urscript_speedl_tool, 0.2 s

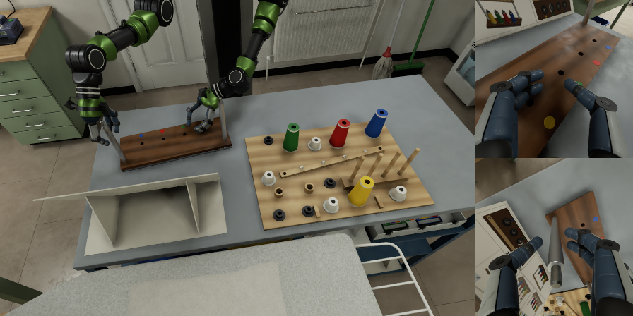R -425 647 587, 0 100 -1, 13 1 99, 35, tips 0 -26 145, 12 25 146, -12 28 146. L -192 769 736, -52 50 -69, -80 0 60, 31, tips 0 24 145, 12 -23 147, -12 -24 146. Base. Camera 813, -3 80 60, 100 4 0

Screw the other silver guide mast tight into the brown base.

speedl(in_tool([-0.004, 0.003, 0.002, -0.03, 0.01, -0.89]), a=5) # right
rq_move(182) # right
set_thumb([0.000, 0.000, 0.000]) # right
set_index([0.000, 0.000, 0.000]) # right
set_middle([0.000, 0.000, 0.000]) # right
speedl(in_tool([0.000, 0.000, 0.000, 0.00, 0.00, 0.00]), a=5) # left
rq_move(185) # left
set_thumb([0.000, 0.000, 0.000]) # left
set_index([0.000, 0.000, 0.000]) # left
set_middle([0.000, 0.005, 0.000]) # left
set_base([0.000, 0.000, 0.00])
